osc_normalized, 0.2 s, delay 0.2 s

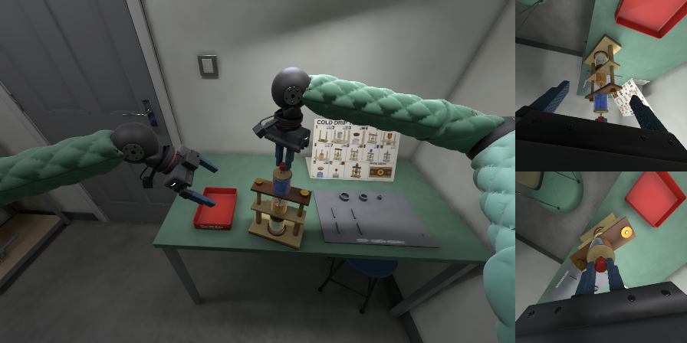R 588 -137 338, 0 0 -100, 76 65 0, 21. L 559 70 305, 10 -65 -75, 99 -3 16, 110. Base. Camera 147 -9 686, 76 -9 -64, -12 -99 0

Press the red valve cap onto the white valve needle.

[-0.004, 0.001, -0.009, 0.000, 0.000, 0.000, 1.00, 0.000, 0.000, 0.000, 0.000, 0.000, 0.000, -1.00, 0.000, 0.000, 0.000]
